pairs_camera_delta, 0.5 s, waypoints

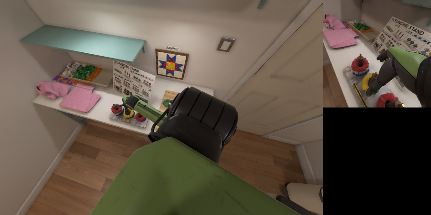R -271 -8 803, -34 55 76, -29 -83 47, 96, tips 15 -12 123, 24 104 125, 7 106 126, -10 40 66. Base. Head -58 60. Camera 1613, 0 -50 -87

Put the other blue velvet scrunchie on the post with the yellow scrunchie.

position x=-1 y=+48 z=+83 rotation rx=-0.3 ry=-1.1 rz=-2.0 thumb thumb_x=+0 thumb_y=+0 thumb_z=+0 index index_x=+0 index_y=+2 index_z=+0 middle middle_x=+0 middle_y=+0 middle_z=+0 ring ring_x=+0 ring_y=+0 ring_z=-1
